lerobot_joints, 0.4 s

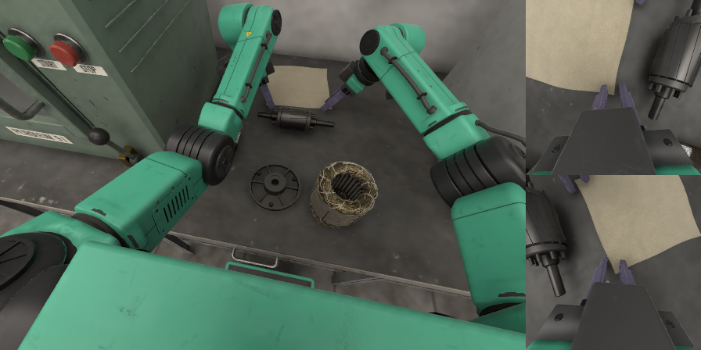R joints 74 19 -63 56 79 -76 -37, 638 -81 15, 19 40 -90, 93 -38 2, 22. L joints 61 -10 -4 50 14 -99 -53, 620 88 15, 15 -29 -94, -92 -39 -2, 22. Torso joints 641. Camera 118 12 456, 49 10 -87, 19 -98 0
{"right_j1.pos": 73.6, "right_j2.pos": 18.8, "right_j3.pos": -63.0, "right_j4.pos": 56.4, "right_j5.pos": 79.4, "right_j6.pos": -76.3, "right_j7.pos": -36.9, "right_grip.pos": 28, "left_j1.pos": 60.7, "left_j2.pos": -10.0, "left_j3.pos": -4.5, "left_j4.pos": 50.5, "left_j5.pos": 14.3, "left_j6.pos": -99.3, "left_j7.pos": -52.6, "left_grip.pos": 27, "t1.pos": 640.7}

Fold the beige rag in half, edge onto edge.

{"right_j1.pos": 74.4, "right_j2.pos": 16.7, "right_j3.pos": -63.1, "right_j4.pos": 51.6, "right_j5.pos": 79.9, "right_j6.pos": -76.2, "right_j7.pos": -39.4, "right_grip.pos": 19, "left_j1.pos": 62.9, "left_j2.pos": -9.5, "left_j3.pos": -4.9, "left_j4.pos": 45.8, "left_j5.pos": 15.4, "left_j6.pos": -97.4, "left_j7.pos": -52.9, "left_grip.pos": 18, "t1.pos": 640.0}
